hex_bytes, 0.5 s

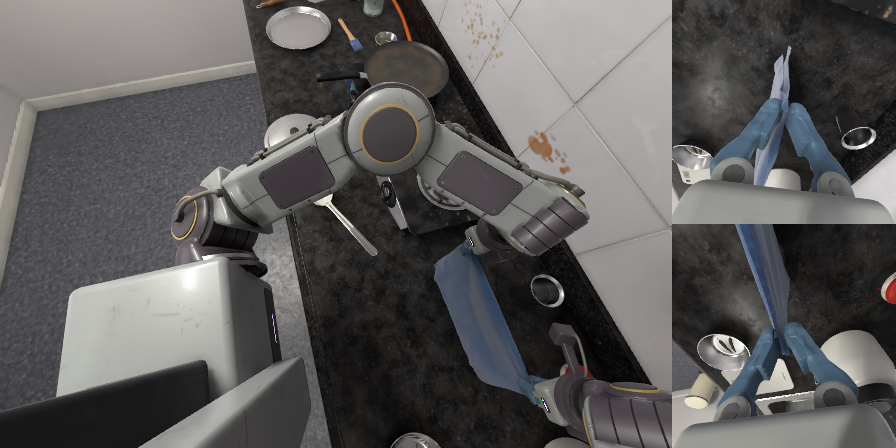R 333 512 -96, 1 100 0, 97 -1 24, 2. L 272 511 145, 0 100 0, 97 0 25, 2. Base. Camera 739, 0 93 36, 100 0 0

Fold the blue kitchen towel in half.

800800800800800800FFF800800800800800800F82800800800
